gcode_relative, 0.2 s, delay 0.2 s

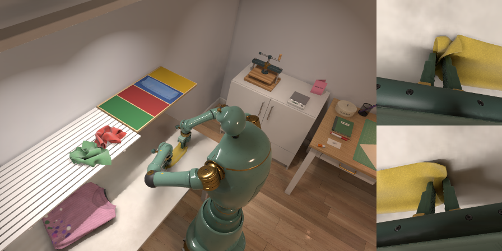R 475 -138 794, 0 8 -100, 4 -100 -8, 15. L 466 89 795, 7 -7 -99, 4 -100 7, 14. Base. Camera -220 960 2302, 37 -61 -70, -81 -58 8

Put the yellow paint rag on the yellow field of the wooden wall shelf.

T1 G91 G1 X-1.0 Y3.5 Z0.4 A0.3 B0.0 C-0.1 S5.0
T2 G91 G1 X-0.1 Y-3.0 Z-0.5 A0.0 B0.0 C0.0 S1.2
